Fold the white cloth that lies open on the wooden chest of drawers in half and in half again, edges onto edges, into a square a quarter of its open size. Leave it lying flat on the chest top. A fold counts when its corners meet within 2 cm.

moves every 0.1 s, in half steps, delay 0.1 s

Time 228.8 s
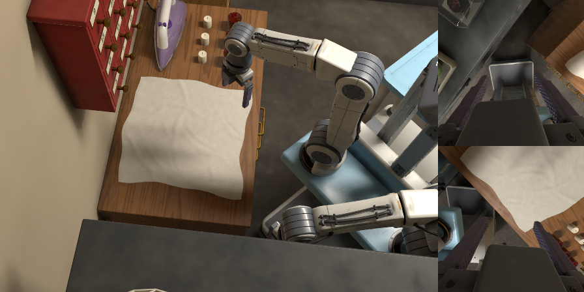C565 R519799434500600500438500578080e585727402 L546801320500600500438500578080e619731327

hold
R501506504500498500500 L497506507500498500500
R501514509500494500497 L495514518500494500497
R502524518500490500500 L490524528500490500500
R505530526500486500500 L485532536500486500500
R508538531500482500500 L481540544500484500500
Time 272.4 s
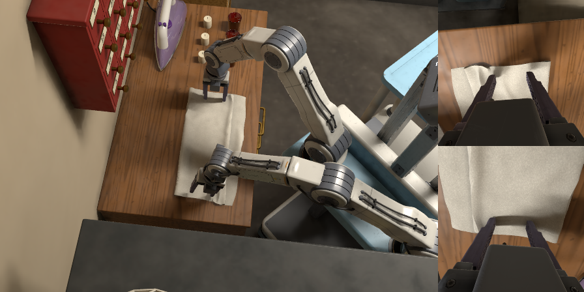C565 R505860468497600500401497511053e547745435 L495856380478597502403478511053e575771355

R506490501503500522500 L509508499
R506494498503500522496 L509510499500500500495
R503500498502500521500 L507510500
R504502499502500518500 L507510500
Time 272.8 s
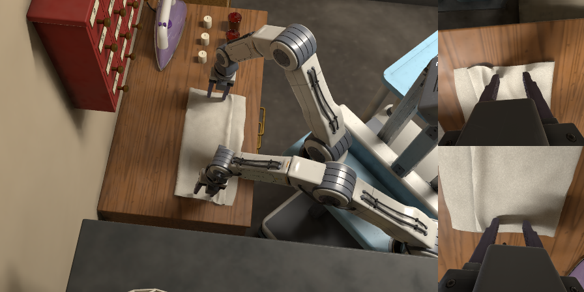C565 R506858468485599501402484511041e552741434 L496857380478597502403478511040e575770355

hold
hold
hold
hold
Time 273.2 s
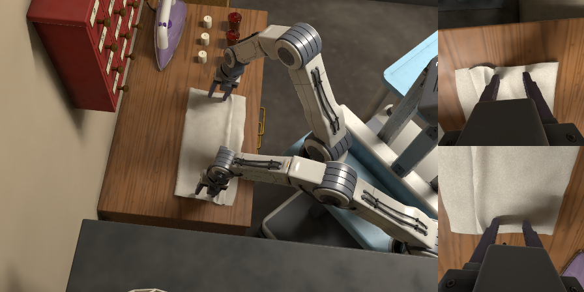C565 R507859468477597502403477511041e555740434 L497858380478597502403478511040e576770355

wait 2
R500502500 L500502500
hold
R500504500 L500504500
L499504498
R500502500
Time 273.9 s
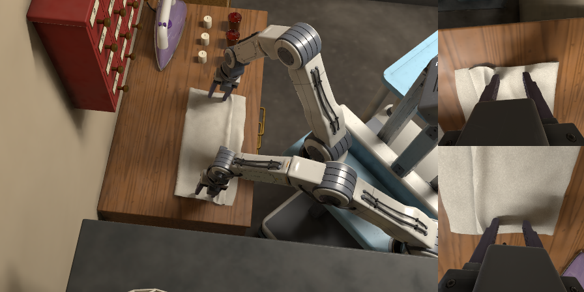C565 R507859468477597502403477511041e554740434 L497858380478597502403478511040e576770355

R500502500 L499504498
hold
R497502499 L500504500
L498504501
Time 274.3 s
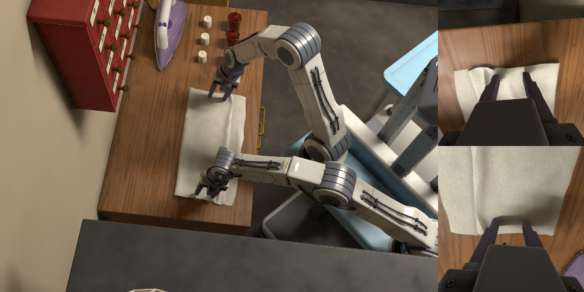C565 R507859468477597502403477511041e554740434 L497859380478597502403478511040e575770355

R496502501 L497504502
R494502502 L494504502
R491500501 L489504502
R487500502 L487502502
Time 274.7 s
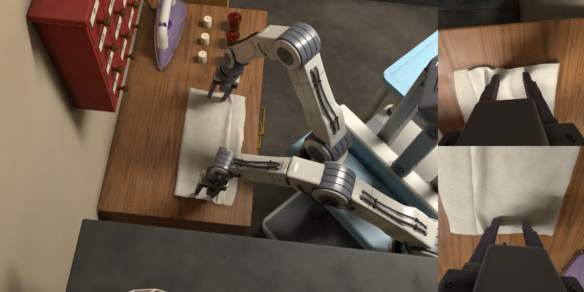C565 R506859468477597502403477511041e554741434 L497859380478597502403478511040e575771355

R484500501 L486500500
R482500502 L484500501
R484498501 L484500501
R487498502 L487500502
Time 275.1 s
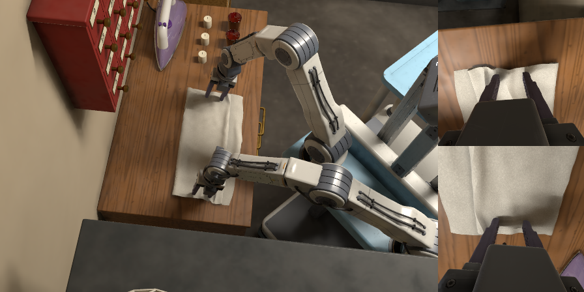C565 R504859469477597502403477511041e553741434 L494859380478598502403478511040e574774355

hold
hold
hold
hold
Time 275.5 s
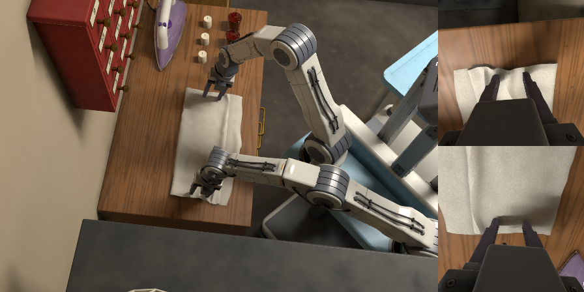C565 R502859469477597502403477511041e552742434 L493859380478598502403478511040e573775355

R503494498499500498503 L502494499500500500503
R506488498499500496496 L504486499501500497497
R509484499501500494500 L508478497499500496500
R513484498500500493497 L512476497500500493493
